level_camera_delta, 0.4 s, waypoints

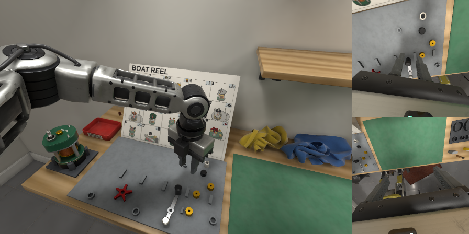R 396 119 159, 0 100 0, 97 0 -23, 110. L 35 395 317, -1 100 0, 75 0 -66, 30. Base. Head 13 36. Camera 482, 0 58 81, 100 0 0

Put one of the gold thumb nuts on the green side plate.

R500500500500500500500 L567538485500456500500 B500500500
